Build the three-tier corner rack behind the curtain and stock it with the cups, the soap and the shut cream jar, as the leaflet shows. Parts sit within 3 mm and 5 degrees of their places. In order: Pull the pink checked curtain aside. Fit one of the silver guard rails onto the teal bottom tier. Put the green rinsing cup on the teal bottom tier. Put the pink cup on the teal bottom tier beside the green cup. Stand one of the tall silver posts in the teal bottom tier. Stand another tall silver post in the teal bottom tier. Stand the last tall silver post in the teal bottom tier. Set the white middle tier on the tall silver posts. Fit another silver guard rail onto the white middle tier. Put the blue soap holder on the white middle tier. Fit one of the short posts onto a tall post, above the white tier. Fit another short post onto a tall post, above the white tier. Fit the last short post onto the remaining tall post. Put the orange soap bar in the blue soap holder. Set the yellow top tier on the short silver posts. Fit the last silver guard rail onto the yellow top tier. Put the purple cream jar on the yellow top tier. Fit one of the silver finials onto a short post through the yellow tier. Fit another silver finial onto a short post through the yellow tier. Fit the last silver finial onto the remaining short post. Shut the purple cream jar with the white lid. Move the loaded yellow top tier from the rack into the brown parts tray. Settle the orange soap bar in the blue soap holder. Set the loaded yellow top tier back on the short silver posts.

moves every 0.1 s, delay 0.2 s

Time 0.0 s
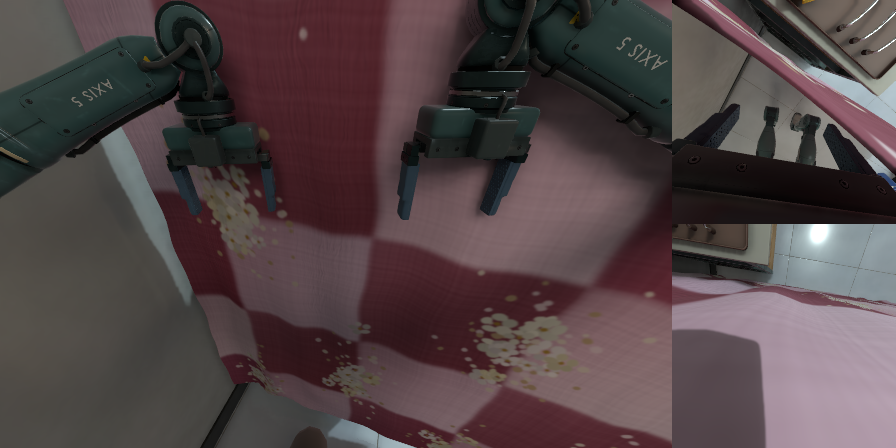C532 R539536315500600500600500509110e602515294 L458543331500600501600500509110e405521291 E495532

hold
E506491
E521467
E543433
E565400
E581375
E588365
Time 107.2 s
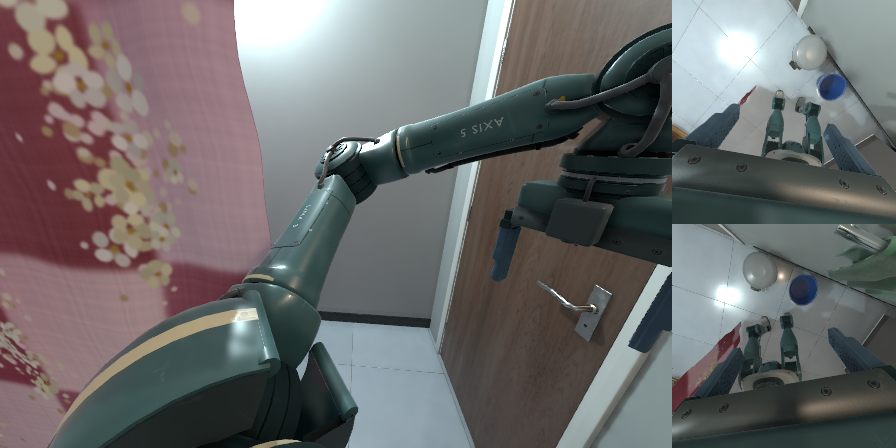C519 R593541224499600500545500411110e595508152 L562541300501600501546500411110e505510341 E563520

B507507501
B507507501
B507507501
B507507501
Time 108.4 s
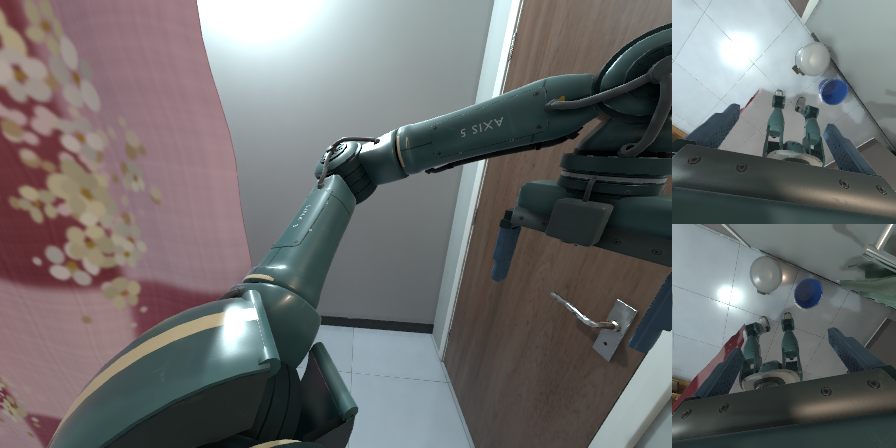C519 R593541224499600500545500411110e594508152 L562541300501600501546500411110e505510341 E563520

B507507501
B506506501
B505506501
B505505501
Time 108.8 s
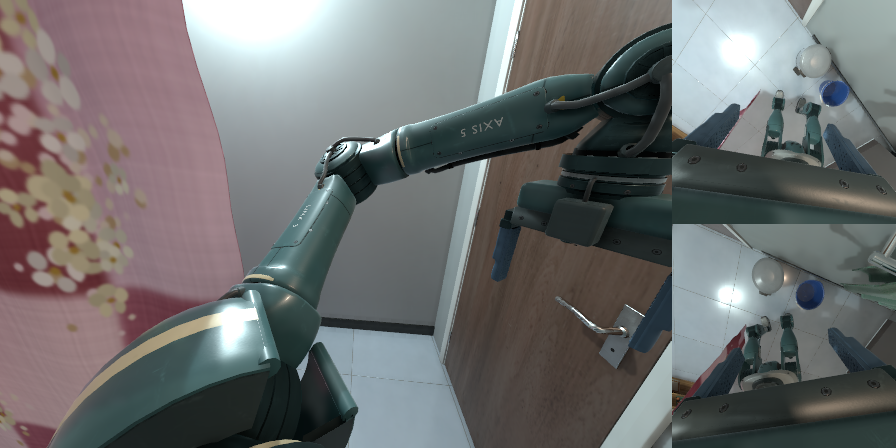C519 R593541224499600500545500411110e594508152 L562541300500600501546500411110e505510341 E563520

B505505501
B504504501
B503504501
B503503501
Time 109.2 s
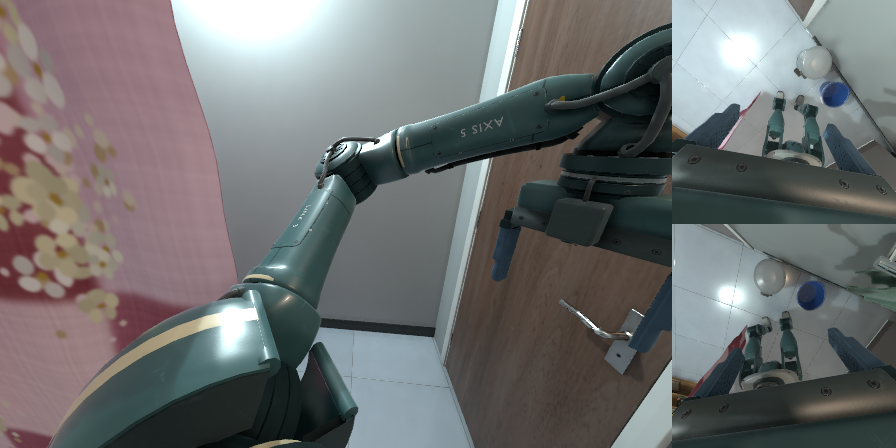C519 R593541224499600500545500411110e594508153 L562541300500600501546500411110e505510342 E563520

B503502500
hold
B501501500
hold
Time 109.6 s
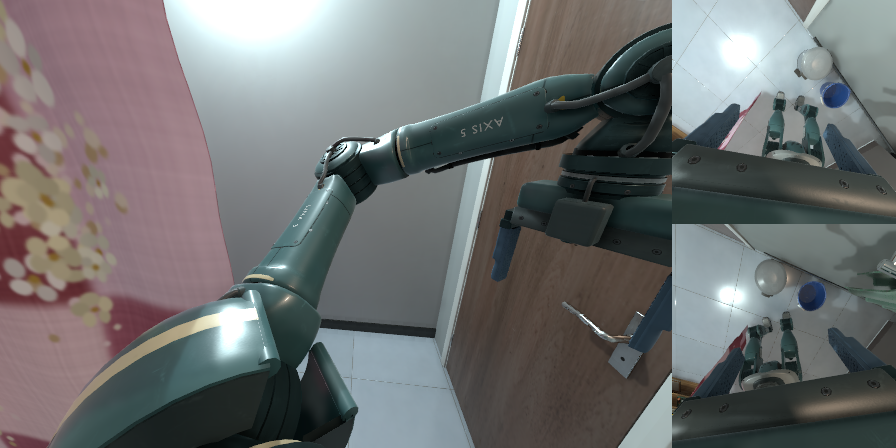C519 R593541224499600500545500411110e595508153 L562541300501600501546500411110e505510342 E563520

hold
hold
hold
hold
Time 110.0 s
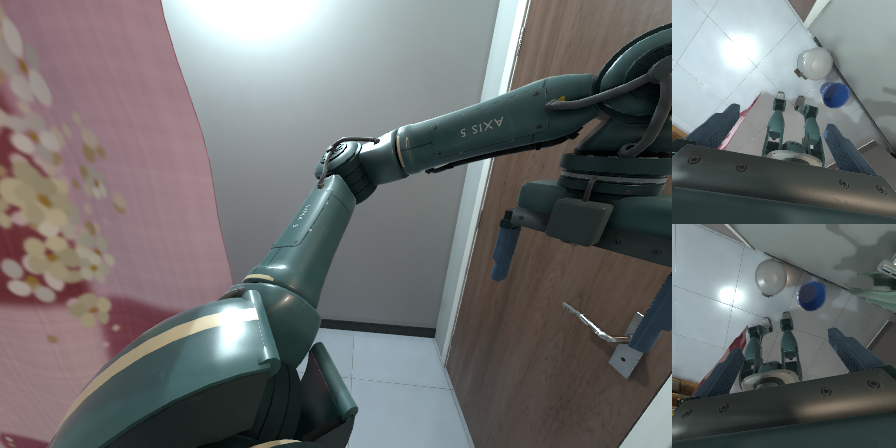C519 R593541224499600500545500411110e595508153 L562541300501600501546500411110e505510342 E563520

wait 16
E501500
E514493
E538481
E560469
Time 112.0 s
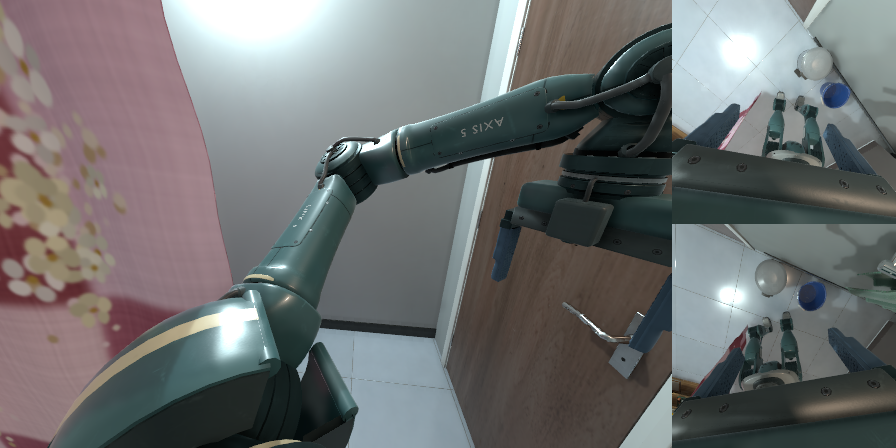C519 R593541224499600500545500411110e594508153 L562541300501600501546500411110e506510342 E563520

E566466
E549474
hold
hold
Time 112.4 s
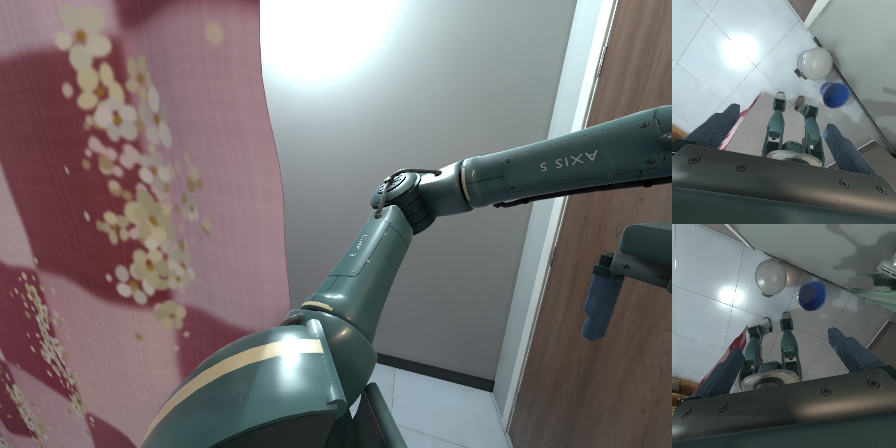C513 R590544203499600500524500403110e576511133 L577544284501600501525500403110e532513337 E576513

hold
hold
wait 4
B499502500
B499505500
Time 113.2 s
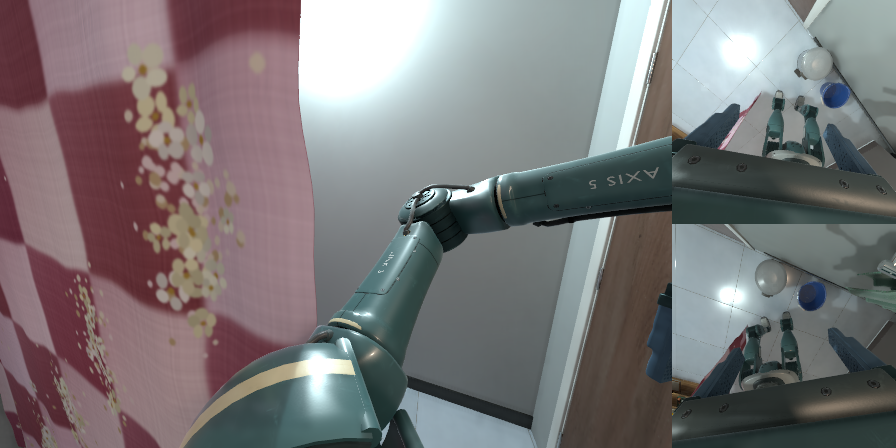C511 R589545197499600500518500402110e570512129 L581545279501600501518500402110e539514335 E580511

B498507500
B498508500
B498508499
B498509499
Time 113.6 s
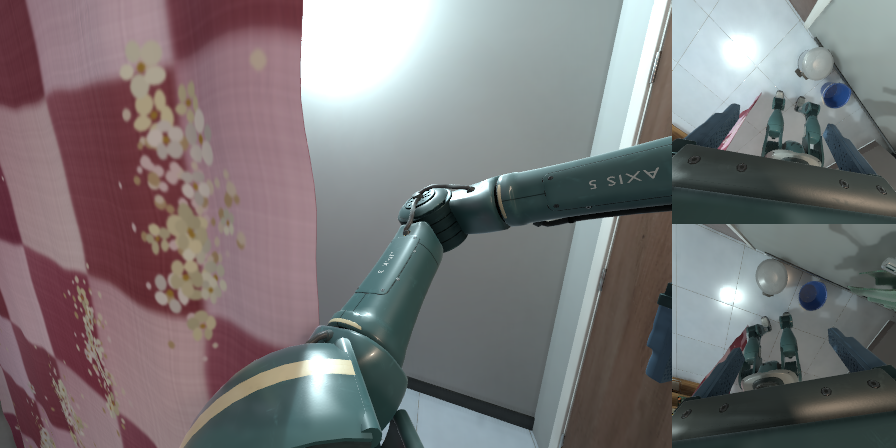C511 R589545197499600500518500402110e570512128 L581545279501600501519500402110e539514335 E580511

B497510500
B497510500
B497509500
B498509500
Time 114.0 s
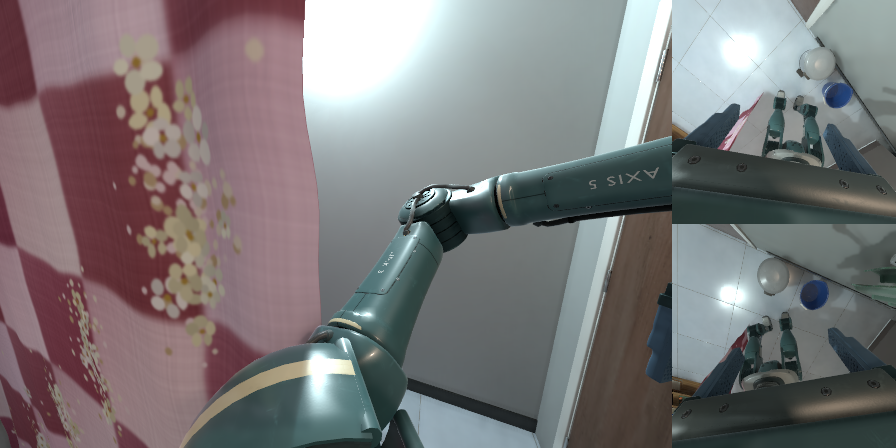C511 R589545197499600500518500402110e570512128 L581545279501600501518500402110e539514335 E580511

B498508500
B498506499
B498504499
B499503500
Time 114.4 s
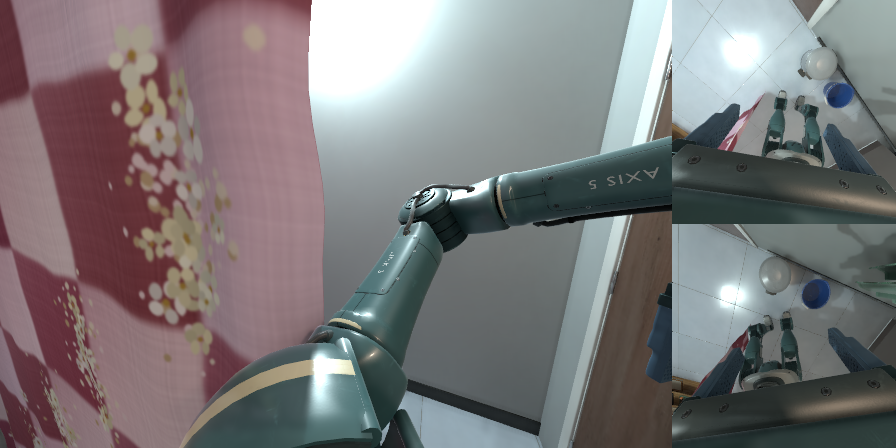C511 R589545197499600500518500402110e570512128 L581545279501600500518500402110e539514335 E580511

hold
hold
B500501500
hold
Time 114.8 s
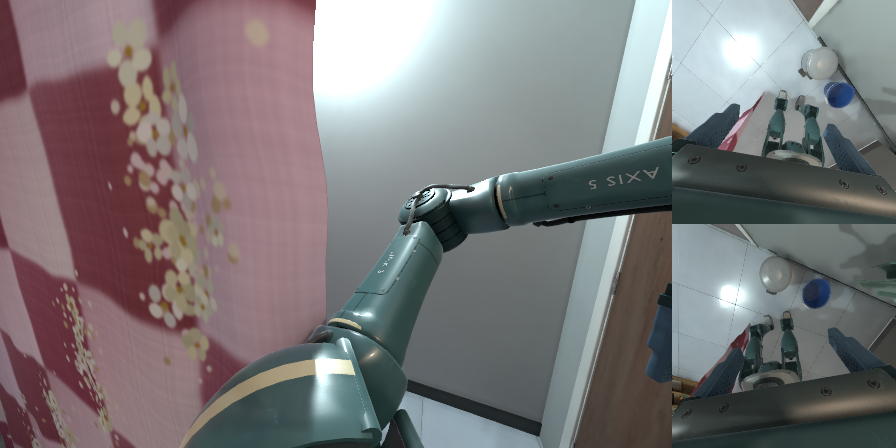C511 R589545197499600500518500402110e570512128 L581545279501600500519500402110e539514335 E580511

B499503500
B499503500
B499504500
B499504500
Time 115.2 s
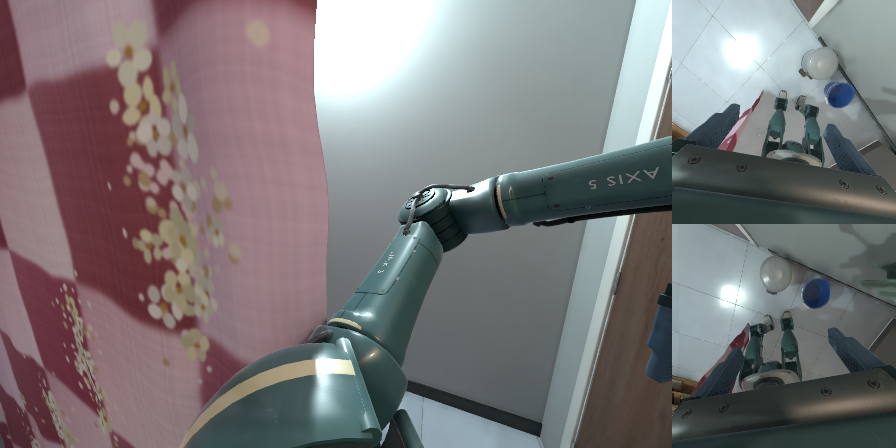C511 R589545197499600500518500402110e570512128 L581545279501600501519500402110e539514335 E580511

B499505500
B499505499
B499505499
B498505500
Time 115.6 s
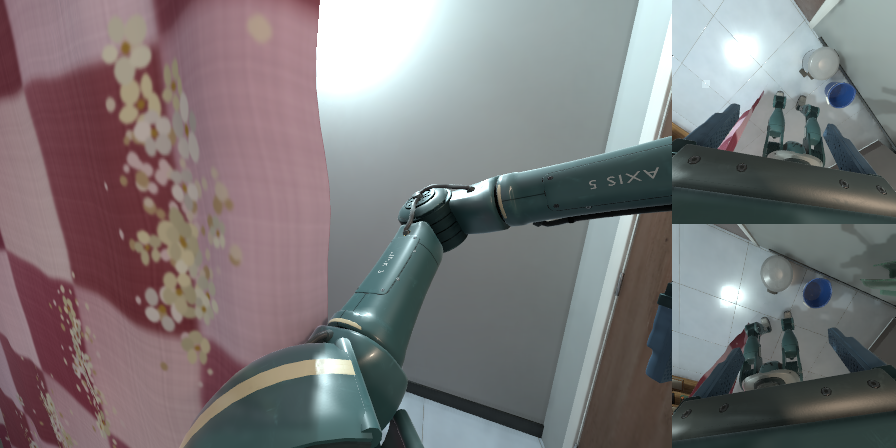C511 R589545197499600500518500402110e570512128 L581545279501600501518500402110e539514335 E580511

B498505500
B498505500
B499505500
B499504500
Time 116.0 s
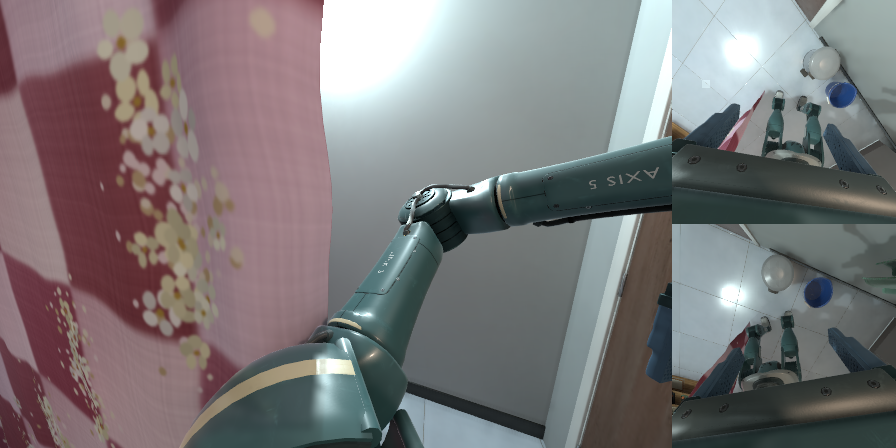C511 R589545197499600500518500402110e570512128 L581545279501600501518500402110e539514335 E580511

B499504500
B499504500
hold
B499502500
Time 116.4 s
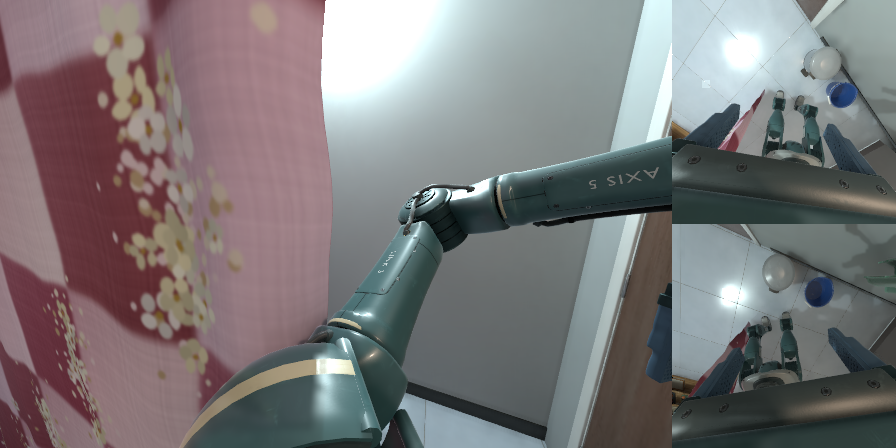C511 R589545197499600500518500402110e570512128 L581545279501600501518500402110e539514335 E580511

hold
B500501500
hold
B501502500
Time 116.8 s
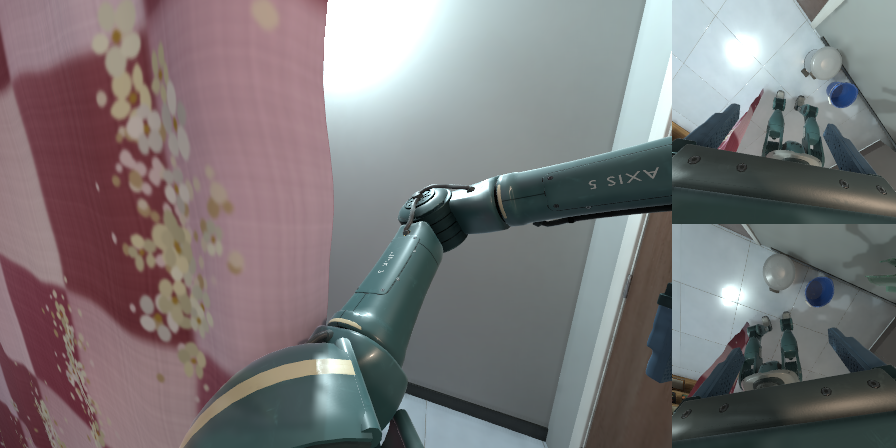C511 R589545197499600500518500402110e570512129 L581545279501600501519500402110e539514335 E580511

B502504500
B503505499
B504506499
B505508500
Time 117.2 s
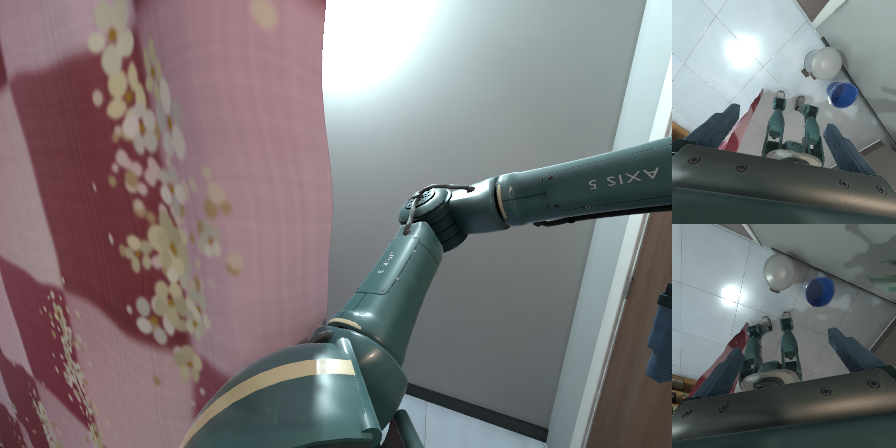C511 R589545197499600500518500402110e570512128 L581544279501600501519500402110e539514335 E580511

B505509500
B505509500
B505508500
B505507500
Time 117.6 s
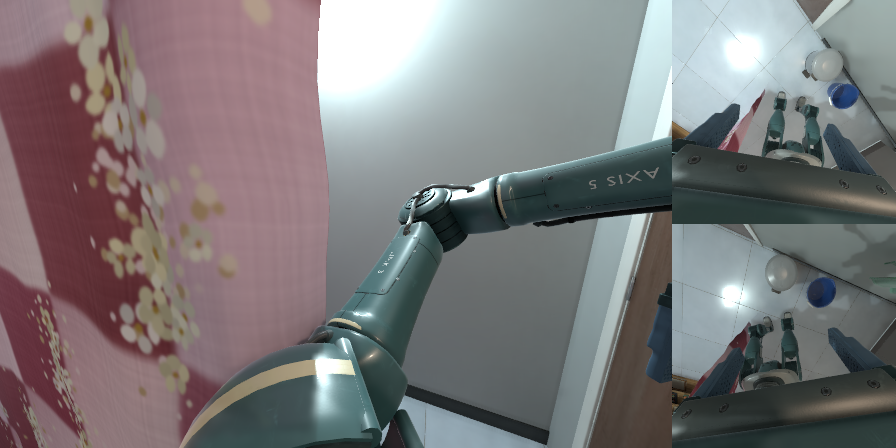C511 R589545197499600500518500402110e570512128 L581545279501600501519500402110e538514335 E580511

B504505500
B503504500
hold
hold
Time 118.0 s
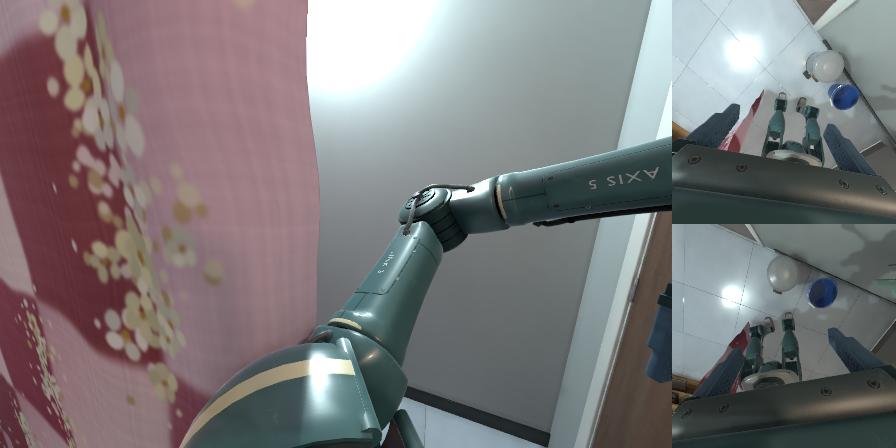C511 R589545197499600500518500402110e570512128 L581545279501600500518500402110e539514335 E580511

hold
hold
B501501500
hold
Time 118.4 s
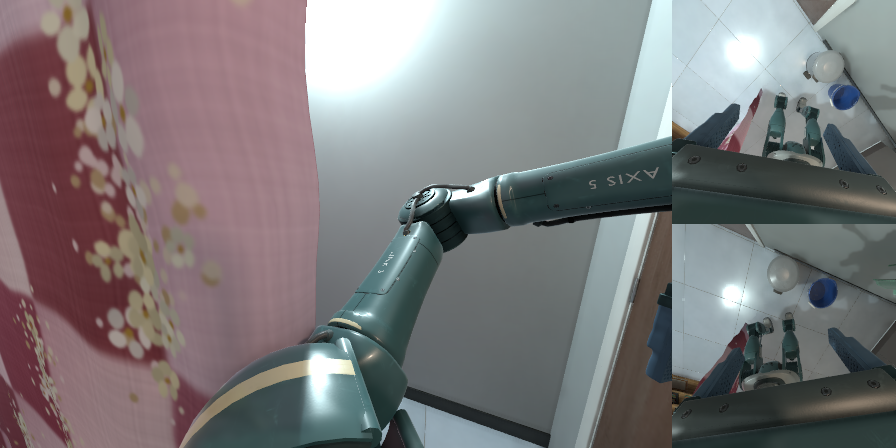C511 R589545197499600500518500402110e570512129 L581545279501600501518500402110e539514335 E580511

B501502500
B501502500
B501503499
B502503499
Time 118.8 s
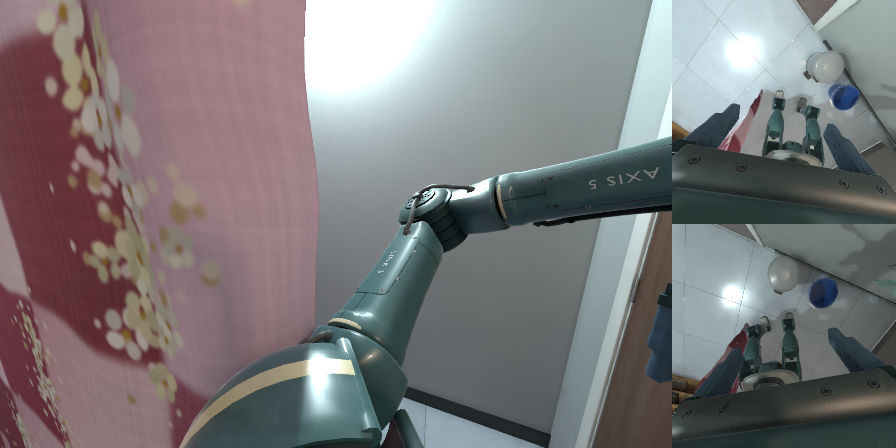C511 R589545197499600500518500402110e570512128 L581545279501600501519500402110e539514335 E580511

B502503500
B502503500
B502503500
B502503500
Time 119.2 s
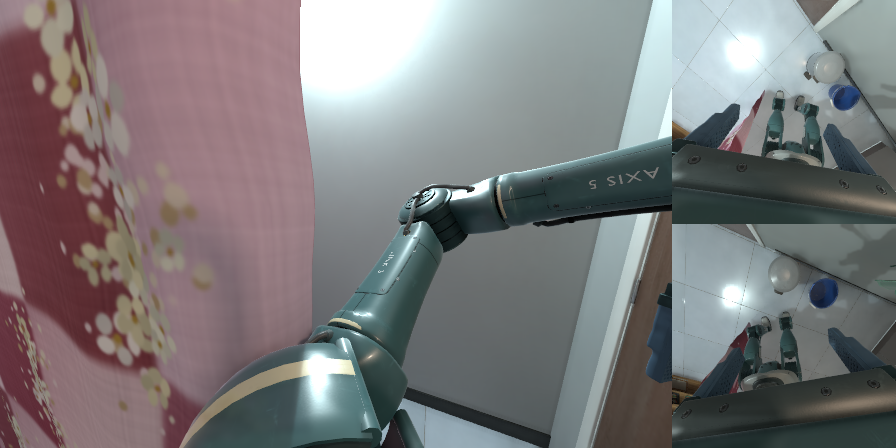C511 R589545197499600500518500402110e570512128 L581545279501600501519500402110e539514335 E580511

B502503500
B502504500
B503504500
B503504500
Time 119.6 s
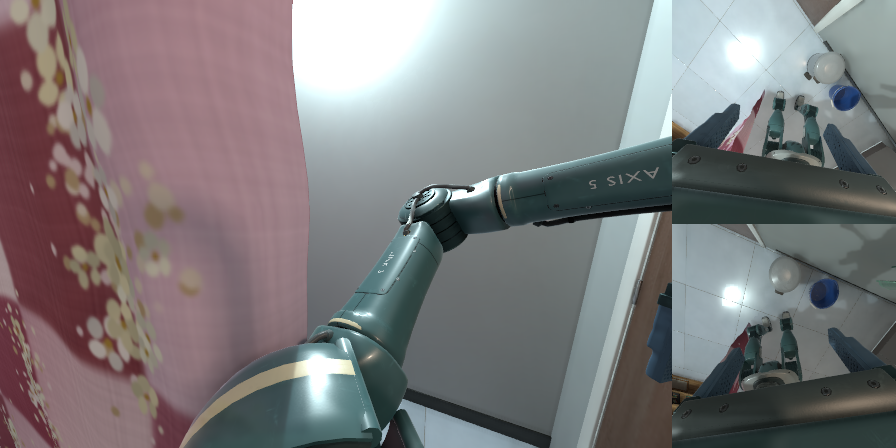C511 R589545197499600500518500402110e570512128 L581545279501600501519500402110e539514335 E580511

B503504500
B503505500
B503505500
B503505500
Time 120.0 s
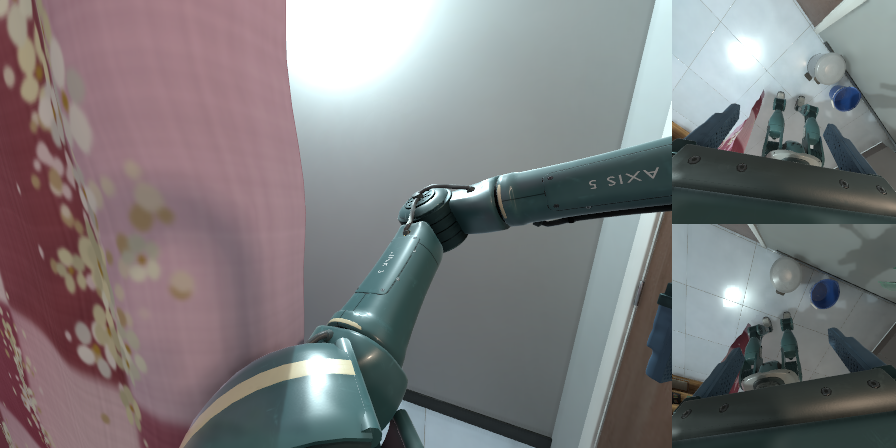C511 R589545197499600500518500402110e570512128 L581545279501600501518500402110e539514335 E580511

B503504500
B503504500
B503505499
B503505499
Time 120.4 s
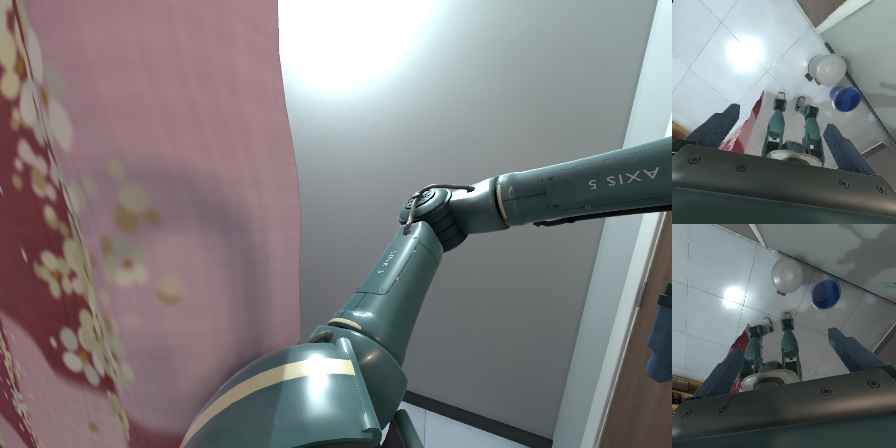C511 R589545197499600500518500402110e570512128 L581545279501600501518500402110e539514335 E580511

B503505500
B503505500
B502505500
B502504500
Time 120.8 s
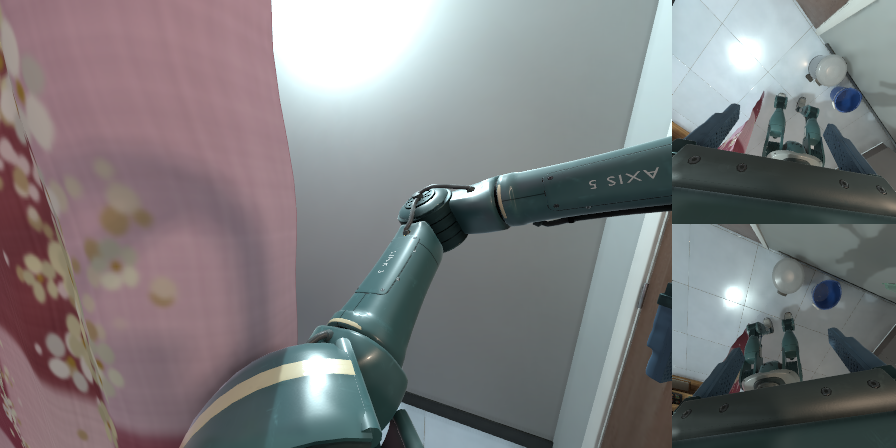C511 R589545197499600500518500402110e570512128 L581545279501600501519500402110e539514335 E580511

B503504500
B503504500
B503504500
B502504500
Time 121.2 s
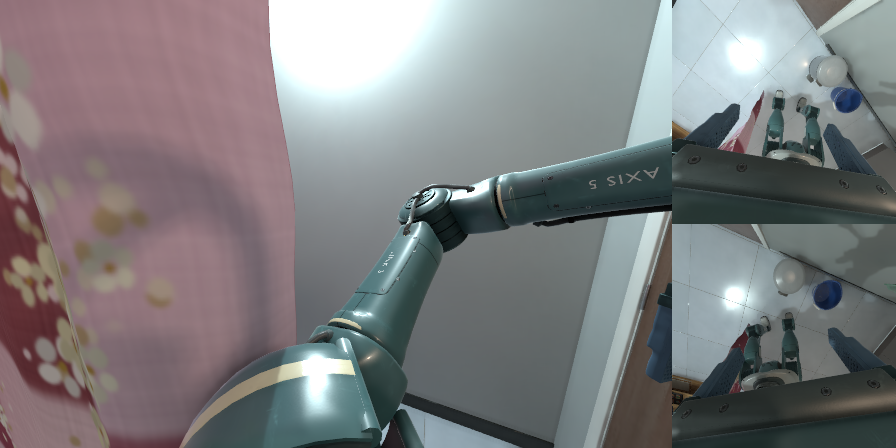C511 R589545197499600500518500402110e570512128 L581544279501600501518500402110e539514335 E580511

B502504500
B502504500
B502503500
B502503500
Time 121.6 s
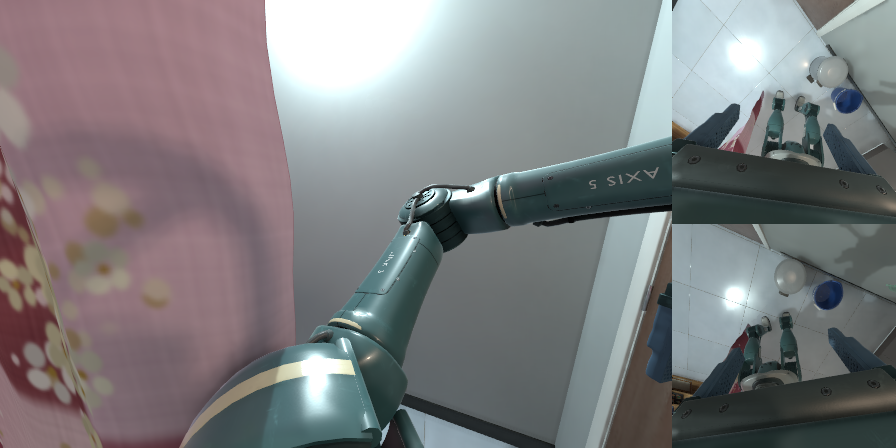C511 R589545197499600500518500402110e570512128 L581544279501600501518500402110e539514335 E580511

B502503500
B502502500
B502502500
hold
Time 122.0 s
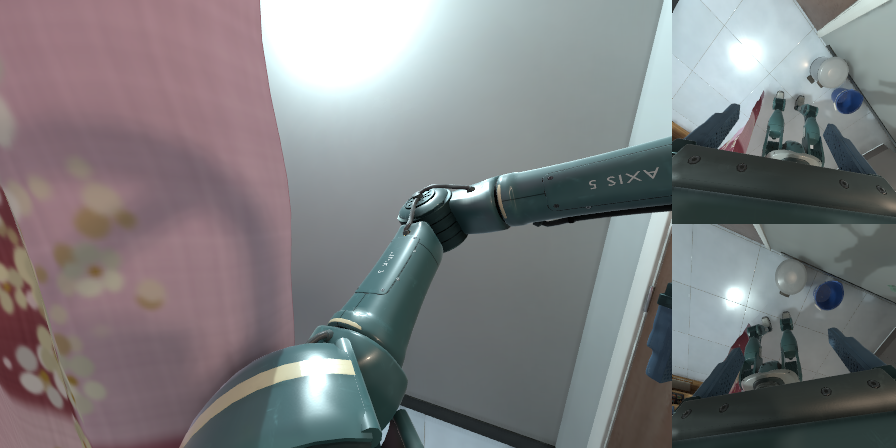C511 R589545197499600500518500402110e570512128 L581545279501600501518500402110e539514335 E580511

B501502499
hold
hold
B500501501
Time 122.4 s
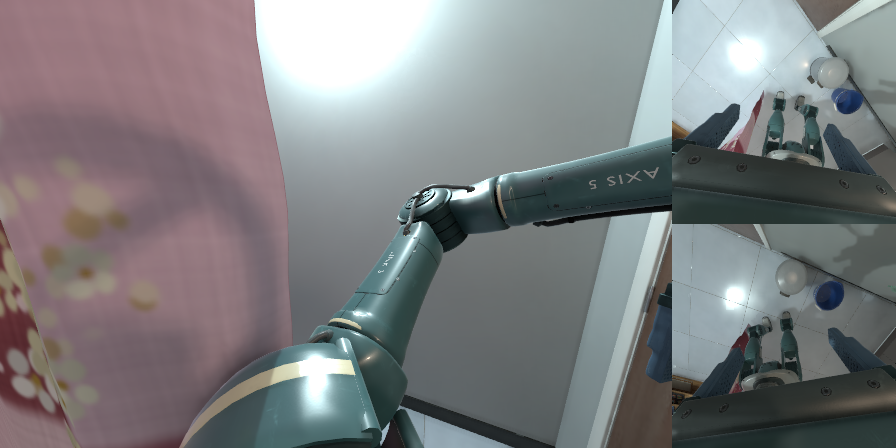C511 R589545197499600500518500402110e570512129 L581545279501600501518500402110e539514335 E580511

hold
hold
hold
B501500499
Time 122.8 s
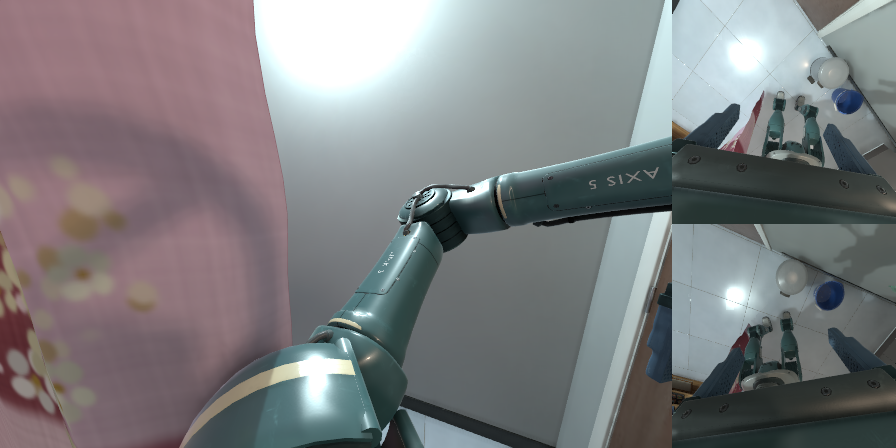C511 R589545197499600500518500402110e570512128 L581545279501600501518500402110e539514335 E580511

B501501499
hold
B501502501
B502502500
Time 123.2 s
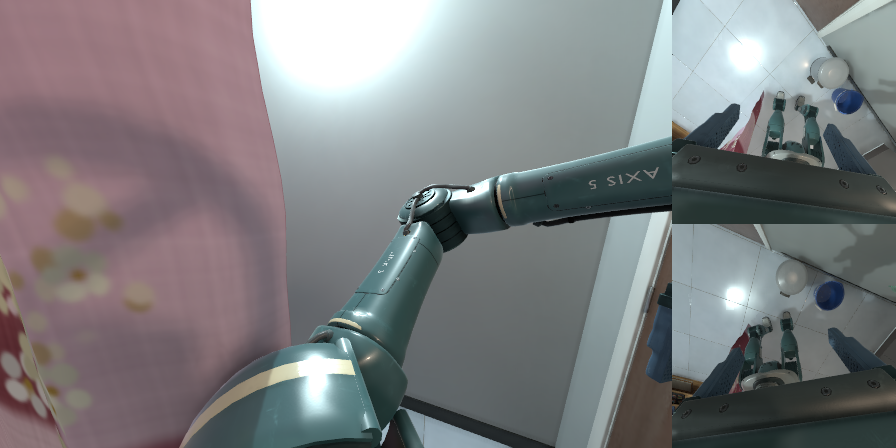C511 R589545197499600500518500402110e570512129 L581545279501600501518500402110e539514335 E580511

B502502500
B501503500
B501503500
B502503500
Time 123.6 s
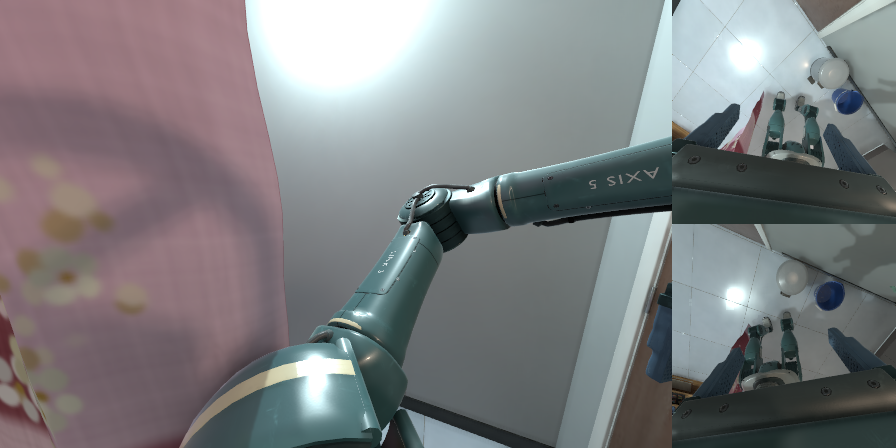C511 R589545197499600500518500402110e570512128 L581545279501600501519500402110e539514335 E580511

B502503500
B502504500
B503504500
B503504500
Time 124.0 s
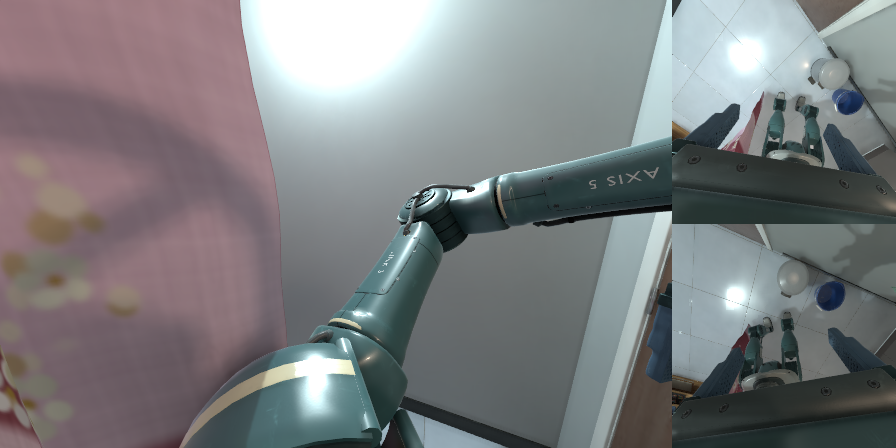C511 R589545197499600500518500402110e570512128 L581545279501600501518500402110e538514335 E580511

B503504500
B502504500
B503504500
B503505499
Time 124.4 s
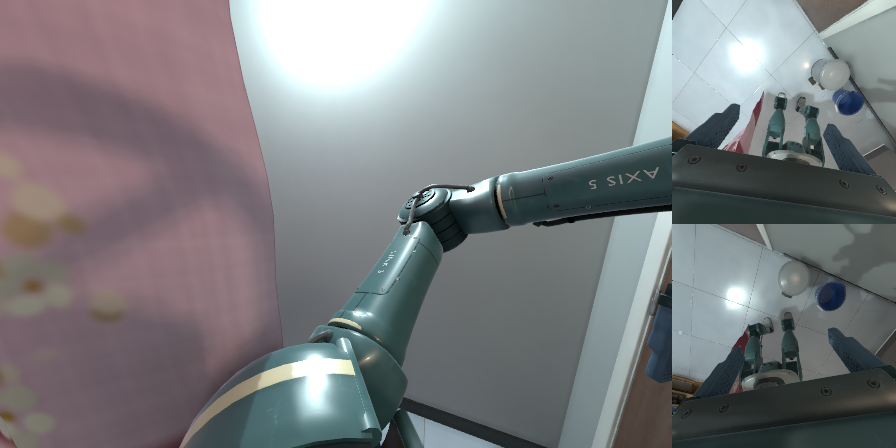C511 R589545197499600500518500402110e570512128 L581545279501600501518500402110e539514335 E580511

B503505499
B503505500
B503504500
B503504500
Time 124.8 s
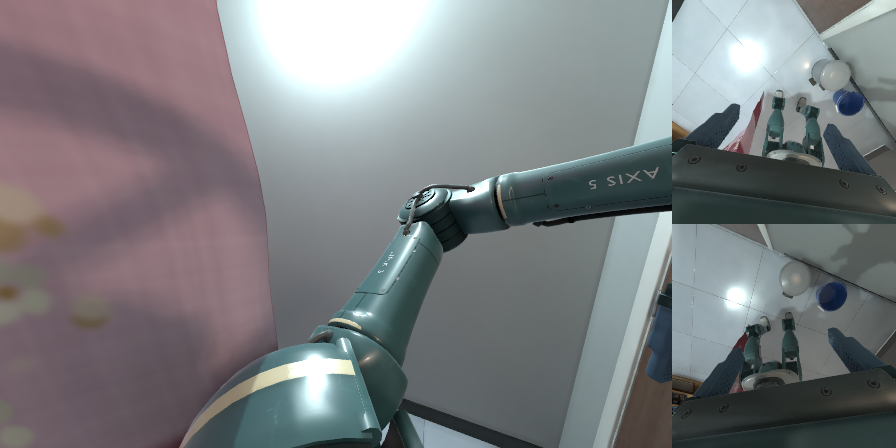C511 R589545197499600500518500402110e570512128 L581545279501600501519500402110e539514335 E580511

B503505500
B503505500
B503505500
B503504500
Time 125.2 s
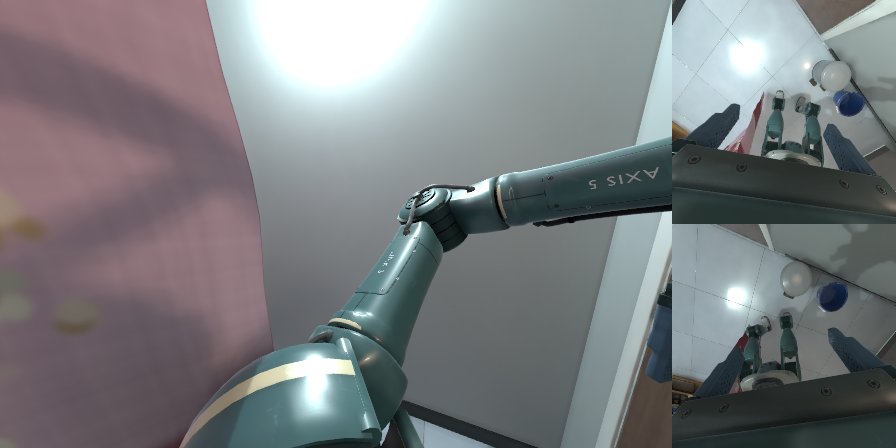C511 R589545197499600500518500402110e570512128 L581545279501600501518500402110e539514335 E580511

B503504500
B502504500
B502505500
B503504500
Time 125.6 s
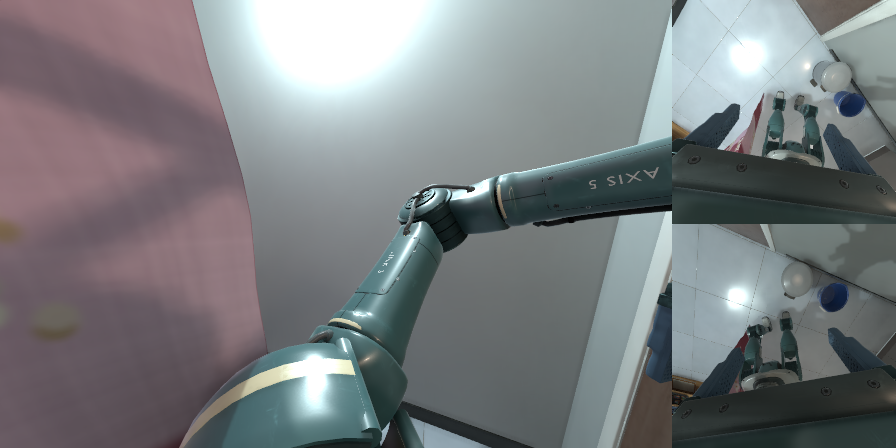C511 R589545197499600500518500402110e570512128 L581545279501600501518500402110e539514335 E580511

B503504500
B502503500
B502503499
B502503499
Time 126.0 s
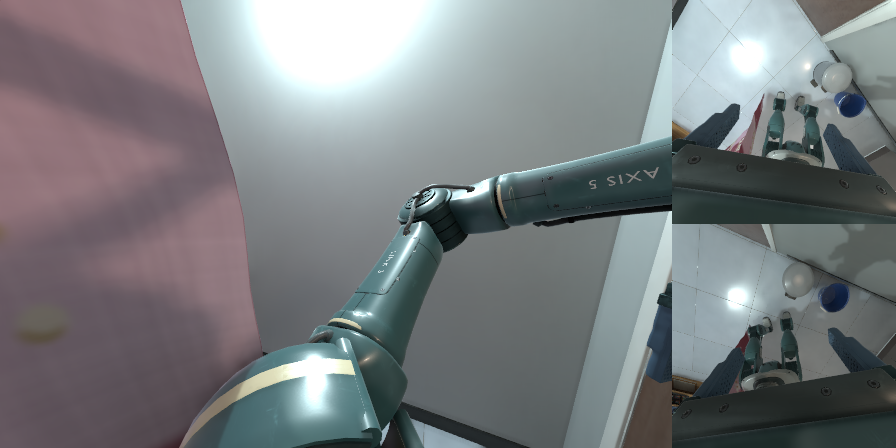C511 R589545197499600500518500402110e570512128 L581545279501600501518500402110e538514335 E580511

B502503500
B501503500
B501502500
B501502500
